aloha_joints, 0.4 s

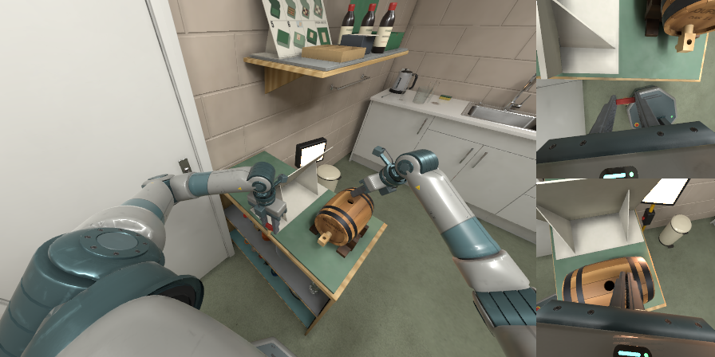R joints 59 12 -49 86 -126 88 -1, 724 34 225, 27 38 -88, 82 -58 0, 4. L joints 41 52 -50 133 -115 101 63, 451 255 148, 8 -8 -99, -6 -100 7, 41. Torso joints 825. Base. Camera 124 48 738, 62 42 -66, 56 -83 0
[0.715, 0.905, -0.870, 2.315, -2.007, 1.768, 1.096, 0.32, 1.037, 0.203, -0.859, 1.493, -2.207, 1.541, -0.013, 0.03, 0.825, 0.000, 0.000, 0.000]

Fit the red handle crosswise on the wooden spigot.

[0.882, 0.672, -1.099, 2.297, -2.160, 1.780, 1.258, 0.24, 1.032, 0.200, -0.865, 1.483, -2.210, 1.538, -0.016, 0.05, 0.825, 0.000, 0.000, 0.000]
